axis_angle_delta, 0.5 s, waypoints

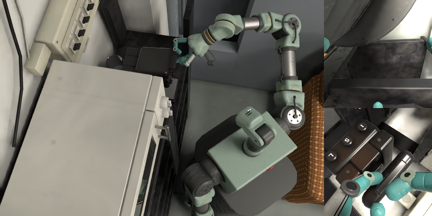R 483 15 1372, 19 83 -53, 12 52 85, 10, tips 0 -1 147, 16 9 109, -17 9 108. L 49 242 469, 12 1 -99, -94 32 -11, 142, tips 0 82 147, 71 -41 147, -71 -41 147. Camera -36 332 2484, 32 -13 -94, -55 -83 -7

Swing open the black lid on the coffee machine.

right position: 0.4 0.2 1.4; rotation: -0.90 -0.13 0.41 0.7; gripper: 1.0; thumb: 0.0 0.3 -0.1; index: 0.0 0.0 0.0; middle: 0.0 0.0 0.1
left position: 0.0 0.0 0.0; rotation: -0.11 -0.90 -0.41 0.1
